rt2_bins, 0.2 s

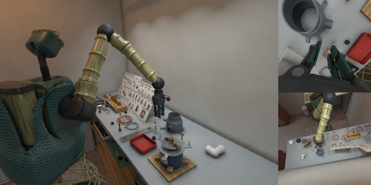R 498 -506 138, -1 -1 -100, -97 24 0, 30. Base. Camera -473 -921 667, 82 48 -32, 49 -87 -7

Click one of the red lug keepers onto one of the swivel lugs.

0 158 150 120 128 128 136 187 128 128 128
